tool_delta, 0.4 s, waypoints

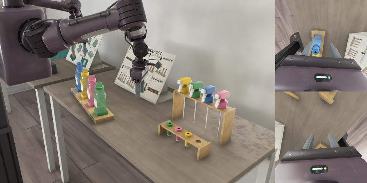R 10 502 1149, 0 100 0, -29 0 -96, 50. L -357 442 1594, 0 100 -1, 88 0 47, 58. Base. Camera 679, 0 40 92, 100 0 0

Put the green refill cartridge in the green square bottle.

R639545571500501500500 L500500500 B500500500
